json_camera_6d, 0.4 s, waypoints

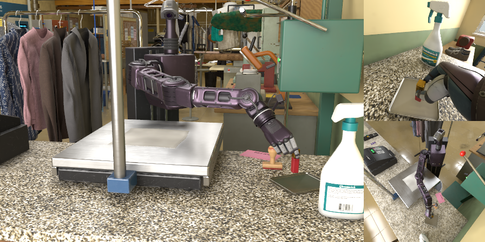R 320 94 1091, 53 81 27, 15 22 -96, 6, tips 14 25 104, 13 51 105, 5 38 53, -9 36 47, -18 35 42. Camera 1371, 0 -97 -22
{"arm": {"position": [0.320, 0.094, 1.091], "rotation": [0.836, -0.548, 0.006, 0.151, 0.221, -0.964], "gripper": 0.006, "thumb": [0.014, 0.025, 0.104], "index": [0.013, 0.051, 0.105], "middle": [0.005, 0.038, 0.053], "ring": [-0.009, 0.036, 0.047], "little": [-0.018, 0.035, 0.042]}}

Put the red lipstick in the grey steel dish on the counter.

{"arm": {"position": [0.321, 0.116, 1.096], "rotation": [0.837, -0.548, 0.006, 0.151, 0.220, -0.964], "gripper": 0.000, "thumb": [0.015, 0.040, 0.099], "index": [0.015, 0.037, 0.100], "middle": [0.005, 0.038, 0.053], "ring": [-0.009, 0.037, 0.047], "little": [-0.018, 0.035, 0.042]}}
